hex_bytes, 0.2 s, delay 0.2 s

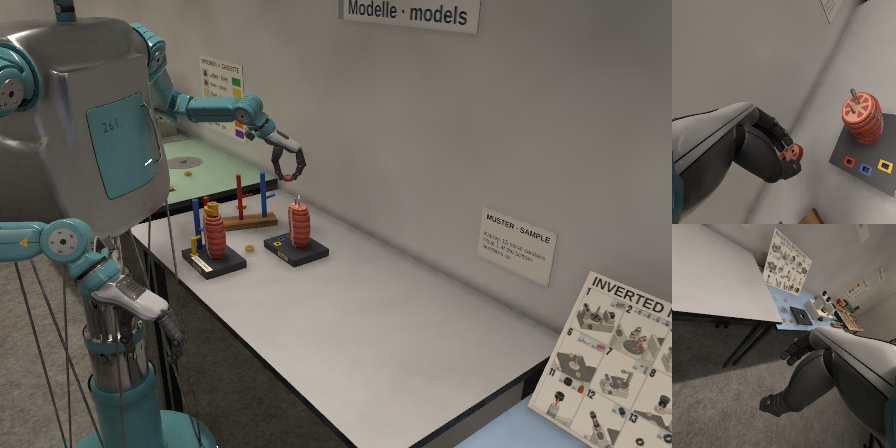R -301 575 777, 1 100 0, 97 -1 -24, 65, tips 15 7 125, 21 87 126, 4 87 125. L -135 553 1586, 1 100 1, -99 1 -15, 24, tips 14 -25 124, 21 -63 125, 4 -64 125. Base. Camera 750, 0 41 91, 100 0 0

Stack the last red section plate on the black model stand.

80080080080080080051A8008008008008008008008008008348007C08017FE9CEE80800800800800800800800800800800800800
